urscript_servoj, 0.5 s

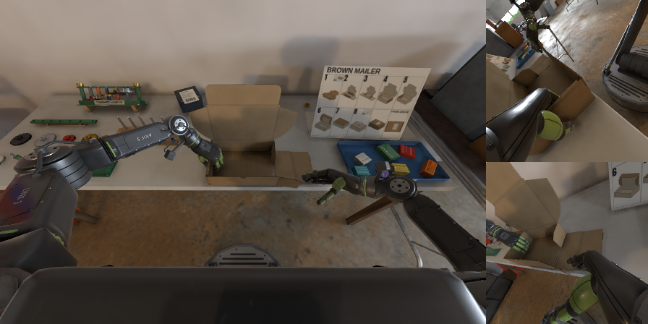R joints -18 56 2 110 105 -53 18, 345 -239 778, -24 85 -47, 95 11 -29, 96, tips 15 -12 123, 21 104 125, 4 106 125, -13 107 122, -28 103 103. L joints 67 38 -86 80 -73 62 108, 467 132 721, 1 5 -100, 21 98 5, 4, tips 15 -40 124, 21 -60 123, 4 -58 123, -12 -57 121, -28 -62 109. Torso joints 339. Base. Head 0 55. Camera 92 -1 1297, 57 0 -82, 0 -100 0
servoj([-0.3166, 0.9853, 0.0394, 1.9151, 1.8320, -0.9165, 0.3204]) # right
rq_move(0) # right
set_thumb([0.015, -0.012, 0.123]) # right
set_index([0.021, 0.104, 0.125]) # right
set_middle([0.004, 0.106, 0.125]) # right
set_ring([-0.013, 0.107, 0.122]) # right
set_little([-0.028, 0.103, 0.103]) # right
servoj([1.1662, 0.6670, -1.5062, 1.3879, -1.2710, 1.0785, 1.8925]) # left
rq_move(245) # left
set_thumb([0.015, -0.040, 0.124]) # left
set_index([0.021, -0.060, 0.123]) # left
set_middle([0.004, -0.058, 0.123]) # left
set_ring([-0.012, -0.057, 0.121]) # left
set_little([-0.028, -0.062, 0.109]) # left
set_torso([0.339])
set_base([0.000, 0.000, 0.0000])
set_head([0.0015, 0.9601])

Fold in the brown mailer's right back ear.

servoj([-0.5332, 0.9390, 0.1040, 2.0949, 1.7238, -0.7804, 0.3285]) # right
set_index([0.021, 0.106, 0.125]) # right
set_middle([0.004, 0.107, 0.125]) # right
set_little([-0.028, 0.105, 0.102]) # right
servoj([1.1601, 0.6606, -1.5135, 1.3862, -1.2824, 1.0688, 1.8919]) # left
rq_move(255) # left
set_thumb([0.019, -0.068, 0.110]) # left
set_index([0.020, -0.047, 0.119]) # left
set_middle([0.004, -0.056, 0.123]) # left
set_ring([-0.012, -0.058, 0.121]) # left
set_base([0.000, 0.000, -0.0002])
set_head([0.0002, 0.9595])
